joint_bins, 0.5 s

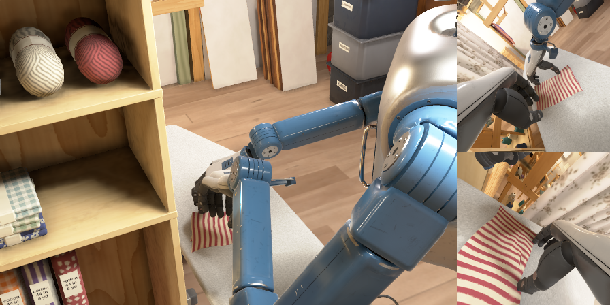R joints 12 49 -38 103 26 -46 16, 661 -333 903, 10 -12 -99, 91 41 4, 112, tips 23 0 177, 29 133 178, 5 134 177, -18 129 172, -39 131 153. L joints 28 15 -62 113 13 -72 18, 565 -147 1030, 17 1 -99, -64 76 -10, 24, tips 21 -44 176, 30 -89 178, 5 -89 178, -17 -90 173, -39 -92 155. Torso joints 641. Camera 84 985 2028, 32 -78 -54, -93 -36 -5

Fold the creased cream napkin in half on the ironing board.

128 128 128 128 128 128 128 230 127 124 127 128 131 128 128 131 128 128 133 128 128 132 127 128 128 128 128 128 128 128 44 128 128 128 128 128 128 128 128 128 128 128 128 128 128 128 128
